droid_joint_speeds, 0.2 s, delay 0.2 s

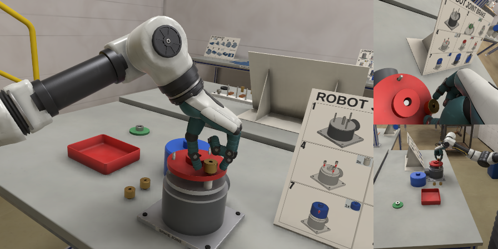R joints 38 52 71 26 -80 27, 497 -664 151, -1 0 -100, 70 -71 0, 18, tips 16 24 124, 15 70 126, 7 43 74, -10 41 66, -22 39 59. Torso joints 335. Base. Camera 79 -900 387, 77 54 -33, 60 -80 8

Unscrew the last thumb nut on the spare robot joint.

[0.30, -0.26, -0.36, -0.68, -0.24, 0.60, 0.81, 0.000, 0.000, 0.000, 0.000, 0.000, 0.000, 0.000, 0.000, 0.000, 0.000, 0.000, 0.000, 0.000, 0.000, 0.000, 0.000, 0.000, 0.000, 0.00]
